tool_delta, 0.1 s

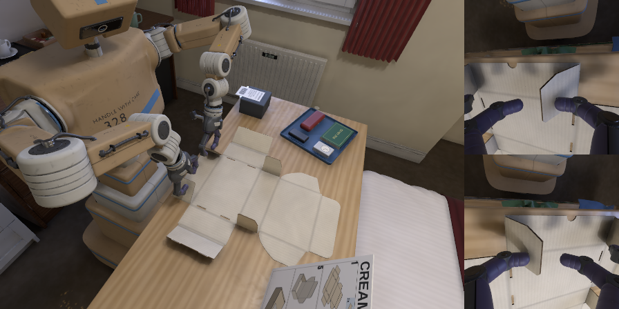R -88 685 505, 19 95 25, 36 -31 88, 38, tips 0 -23 129, 0 31 131. L -33 687 638, -5 95 -31, 41 31 86, 39, tips 0 25 130, 0 -31 130. Base. Camera 736, 5 73 68, 100 -7 0

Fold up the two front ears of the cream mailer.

R501507518488499500508t500491504i500500500 L500491519512499500506t500507503i500500500 B500500500
